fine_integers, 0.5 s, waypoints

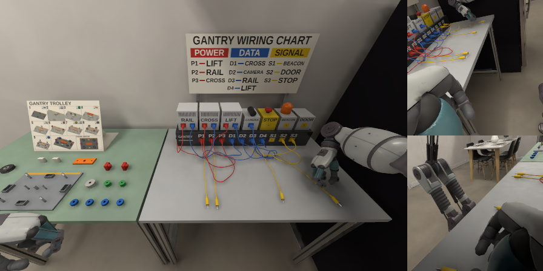R 578 -553 40, -58 -15 -80, -26 97 0, 12, tips 24 36 133, 26 81 136, 8 54 93. L 301 409 144, -22 -14 -97, -51 86 0, 12, tips 24 -35 133, 26 -81 136, 9 -54 93. Base. Head 0 37. Camera 205 0 602, 80 0 -60, 0 -100 0
57806,-55288,4006,3310,-24761,1058,1151,2371,3577,13299,2600,8117,13559,841,5418,9263,30128,40904,14402,7605,-27839,1079,1192,2423,-3524,13347,2598,-8117,13555,881,-5396,9266,0,0,0,-1,6471

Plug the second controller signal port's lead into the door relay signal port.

53774,-56778,2574,2471,-24908,834,1163,2379,3563,13300,2599,8117,13554,840,5415,9269,30126,40900,14404,7605,-27840,1078,1194,2413,-3530,13346,2600,-8118,13550,882,-5397,9276,2,1,1,-29,6471
